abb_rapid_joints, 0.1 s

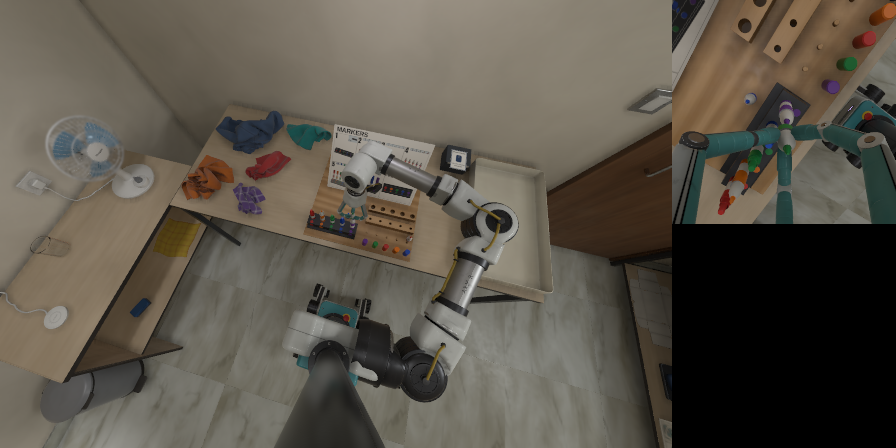R joints 108 18 -94 95 -78 90 70, 472 57 180, 0 -1 -100, -100 -10 0, 11, tips 0 -10 198, 12 8 199, -10 6 199. Torso joints 280. Base. Camera 115 11 999, 34 11 -93, 29 -96 0
MoveAbsJ [108.4,18.2,-93.6,94.6,-78.1,90.0,70.2], vmax, fine, tool0;
g_MoveTo 11.2;
Set_thumb [0.0,-10.3,198.1];
Set_index [12.1,7.6,198.5];
Set_middle [-9.7,6.1,198.5];
Set_torso [279.9];
Set_base [0.0,0.0,0.0];

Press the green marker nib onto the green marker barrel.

MoveAbsJ [107.1,10.6,-93.8,89.0,-78.6,88.6,74.2], vmax, fine, tool0;
g_MoveTo 0.0;
Set_thumb [0.0,-1.6,195.3];
Set_index [-4.9,-2.9,191.6];
Set_middle [4.2,-0.8,192.6];
Set_base [0.0,0.1,0.0];
